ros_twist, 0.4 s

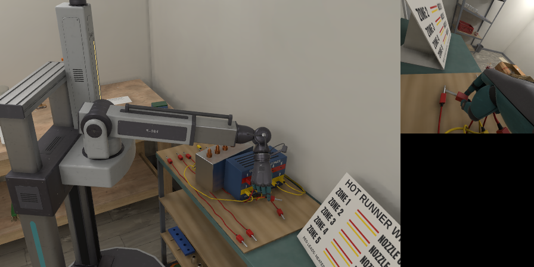R 703 -41 939, 20 1 -98, -11 -99 -4, 0, tips 15 40 120, 16 64 122, 7 32 71, -8 29 64, -17 31 57. Base. Camera 555 -1292 1884, -8 87 -48, 99 10 1

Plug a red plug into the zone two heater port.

twist: {linear: {x: -0.001, y: 0.027, z: 0.020}, angular: {x: -0.02, y: -0.04, z: 0.70}}
gripper: {position: 0.000}
thumb: {thumb_x: 0.000, thumb_y: 0.000, thumb_z: 0.000}
index: {index_x: 0.000, index_y: 0.000, index_z: 0.000}
middle: {middle_x: 0.000, middle_y: 0.000, middle_z: 0.000}
ring: {ring_x: 0.000, ring_y: 0.000, ring_z: 0.000}
little: {little_x: 0.000, little_y: 0.000, little_z: 0.000}
cmd_vel: {linear: {x: 0.000, y: 0.000}, angular: {z: 0.000}}
